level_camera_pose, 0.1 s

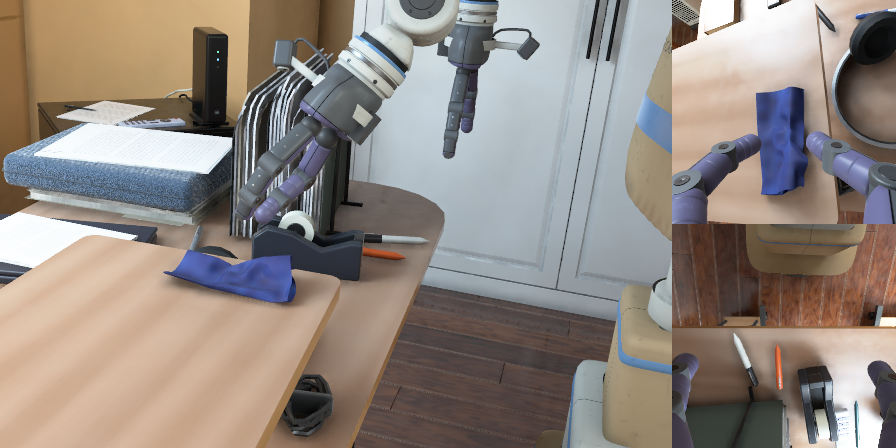R 185 271 1098, 0 100 0, -29 0 -96, 126, tips 0 -74 146, 0 74 147. L -52 262 729, -58 80 -18, 26 39 88, 34, tips 0 25 146, 0 -25 147. Camera 1222, 2 35 94, 100 -7 0
R546568524500600500471500404126t500500500i500500500 L487565432442580482526539588034t500500500i500500500

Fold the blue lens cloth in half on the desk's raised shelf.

L488564430446584491525526593034
